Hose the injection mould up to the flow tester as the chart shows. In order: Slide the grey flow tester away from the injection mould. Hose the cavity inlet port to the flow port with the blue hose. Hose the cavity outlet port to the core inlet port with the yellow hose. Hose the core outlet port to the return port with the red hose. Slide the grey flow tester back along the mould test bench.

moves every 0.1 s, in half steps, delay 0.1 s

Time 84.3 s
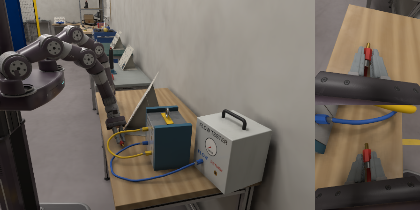C522 R456657527534573441413500451017e412554540 L408657696479557579597500526017e403559633

R488394496 L525414446502522508500
R490394490498500500500 L535412431502528510500
R492396480496498502500 L541410423500532510500
R491400458492494502500 L543408417500534510500
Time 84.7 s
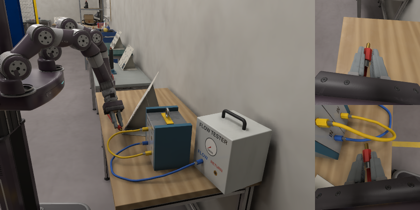C522 R454635526534573441413501450017e408533537 L413638685489556582599505510017e404540624

R491406434488490504500 L541410417502534510500
R493410416486488504500 L543408415502536512500
R493416408486486506500 L543410415502536512500
R493416402486482506500 L543410415500536510500
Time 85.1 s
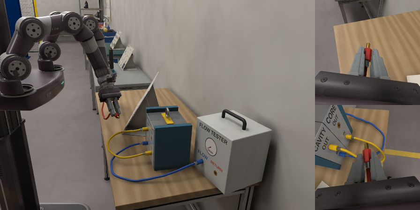C522 R452615513537570439417495444017e403515528 L423619666507555583598512483017e402521609

R492416400484482506500 L543410415500536510500
R491416402484484506500 L543410415500536510500
R493418406484484504500 L543410415500536510500
R493420406484484504500 L543412417502534510500
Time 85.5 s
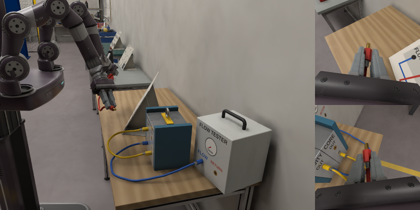C522 R451597492542566438426485434017e395500512 L432599648525556579588520458017e393504596

R493420406484484506500 L543414417502534510500
R493424412486484506500 L539420421500532510500
R493430420488486504500 L535426427500530510500
R493446442490490502500 L525442446500524506500
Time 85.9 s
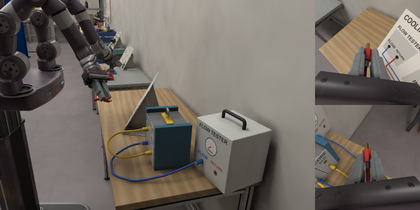C522 R450580472548561437436475427017e383489499 L441581630540558571573527437017e381491587

R495466464492494502500e480492490 L515464466500516504500e482476494
R498484486 L508484486
R500494498 L504496498
R500498500
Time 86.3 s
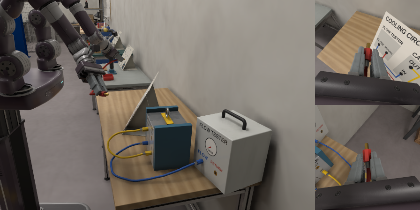C522 R450572463550559437441470425017e377486495 L445573621546559566564530429017e376485585

hold
hold
hold
hold
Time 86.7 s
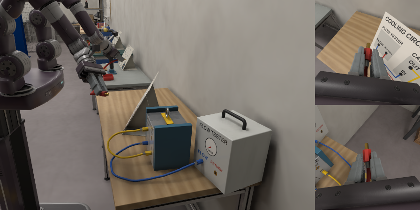C522 R450572463550559437441470425017e377486495 L445573621546559566564530429017e376485585

R496498502
hold
R498500500 L496498500
hold
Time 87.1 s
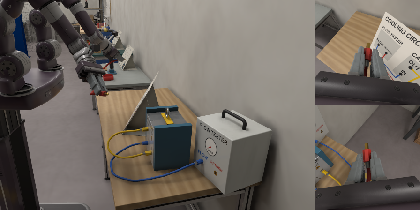C522 R450572463550559437441470425017e376486495 L445573621546559566564530429017e376485585

hold
B502498500
B506490500
B512478500
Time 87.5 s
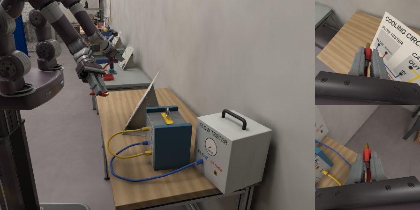C522 R450572463550559437441470425017e377486494 L445573621546559566564530429017e376485585

L504498492 B518467499
B523457499
B527451499
B529448499
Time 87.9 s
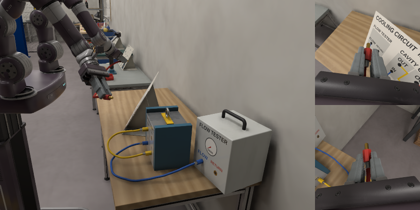C522 R457572450550558436440470425017e385486481 L453573608547559566564529429017e384485571

B529448498
B527451499
B524456499
B519465499
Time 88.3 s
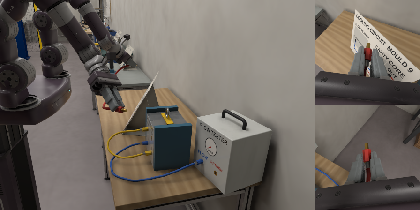C522 R471573426550559436440470426017e398486458 L467573584546559566564530429017e397485549

B514475499
B507487500
hold
hold
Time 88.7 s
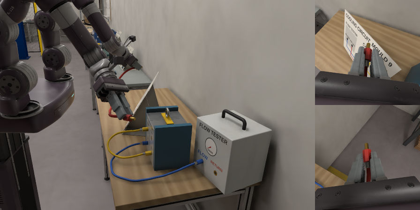C522 R478573414550559437440471426017e404486447 L474572572547559566563530429017e403485538

hold
hold
hold
hold
